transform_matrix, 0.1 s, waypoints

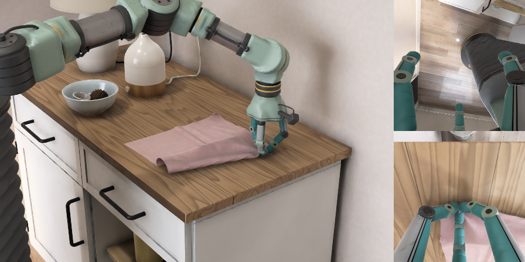R 356 -704 14, 1 0 -100, -26 97 0, 1, tips 0 -9 144, 7 3 144, -7 4 144. L 331 148 298, 0 0 -100, 0 -100 0, 142, tips 0 82 147, 71 -41 147, -71 -41 147. Camera -1073 -762 757, 89 14 -44, 15 -99 0
right matrix: -0.966 -0.259 0.008 0.356 -0.259 0.966 0.001 -0.704 -0.008 -0.001 -1.000 0.014; gripper: 0.001; thumb: 0.000 -0.009 0.144; index: 0.007 0.003 0.144; middle: -0.007 0.004 0.144
left matrix: 1.000 0.000 -0.002 0.331 0.000 -1.000 0.000 0.148 -0.002 0.000 -1.000 0.298; gripper: 0.142; thumb: 0.000 0.082 0.147; index: 0.071 -0.041 0.147; middle: -0.071 -0.041 0.147

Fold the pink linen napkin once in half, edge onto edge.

right matrix: -0.964 -0.266 -0.002 0.355 -0.266 0.964 0.003 -0.706 0.001 0.003 -1.000 0.014; gripper: 0.000; thumb: 0.000 -0.003 0.141; index: -0.002 -0.001 0.138; middle: 0.002 -0.001 0.138
left matrix: 1.000 0.000 -0.001 0.331 0.000 -1.000 -0.001 0.148 -0.001 0.001 -1.000 0.298
